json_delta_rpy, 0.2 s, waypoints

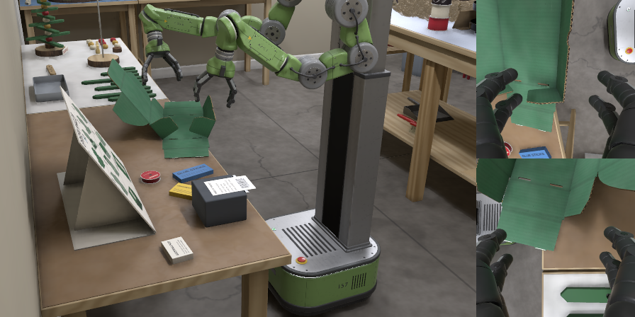R 569 -294 942, 1 53 -85, 100 -2 0, 120, tips 19 -68 147, 18 68 147, -18 68 147, -18 -68 147. L 491 64 964, 20 -16 -97, -94 23 -23, 98, tips 18 60 147, 18 -55 146, -18 -53 147, -18 54 147. Base. Camera 1092 1734 1574, -35 -84 -42, -92 38 1

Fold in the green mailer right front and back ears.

{"right": {"position": {"x": 0.5, "y": 0.2, "z": -0.1}, "rotation": {"roll": -0.1, "pitch": 0.0, "yaw": -0.1}, "thumb": {"thumb_x": 0.0, "thumb_y": 0.2, "thumb_z": 0.0}, "index": {"index_x": 0.0, "index_y": 0.1, "index_z": -0.1}, "middle": {"middle_x": 0.0, "middle_y": 0.1, "middle_z": -0.1}, "ring": {"ring_x": 0.0, "ring_y": -0.1, "ring_z": -0.1}}, "left": {"position": {"x": -15.6, "y": -19.7, "z": 2.7}, "rotation": {"roll": 5.4, "pitch": -3.7, "yaw": 0.3}, "grip": 0.68, "thumb": {"thumb_x": 0.0, "thumb_y": -8.0, "thumb_z": 0.0}, "index": {"index_x": 0.0, "index_y": 6.0, "index_z": 0.0}, "middle": {"middle_x": 0.0, "middle_y": 5.0, "middle_z": 0.0}, "ring": {"ring_x": 0.0, "ring_y": -5.0, "ring_z": 0.0}}, "base": {"forward": 0.1, "left": 0.1, "turn_left": 0.0}}
